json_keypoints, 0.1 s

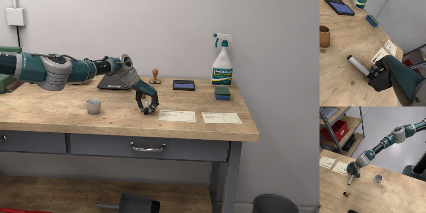R 546 -712 17, 0 0 -100, 24 -97 0, 13, tips 16 32 124, 21 61 125, 3 59 125, -12 57 122, -28 57 109. Camera -783 -828 567, 93 4 -37, 6 -100 3
{"arm": {"points": [545.4, -712.3, 136.7, 541.9, -696.4, 16.7, 549.7, -728.0, 16.7], "thumb": [16.1, 32.2, 123.9], "index": [20.7, 60.8, 125.4], "middle": [3.5, 58.7, 125.0], "ring": [-12.4, 56.9, 122.2], "little": [-27.8, 56.7, 109.1]}}

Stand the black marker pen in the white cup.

{"arm": {"points": [549.1, -706.6, 161.3, 540.1, -701.5, 41.3, 545.9, -720.6, 41.8], "thumb": [17.1, 52.3, 116.6], "index": [20.7, 46.5, 120.2], "middle": [4.2, 53.5, 123.0], "ring": [-11.9, 52.9, 120.7], "little": [-27.8, 55.8, 109.1]}}
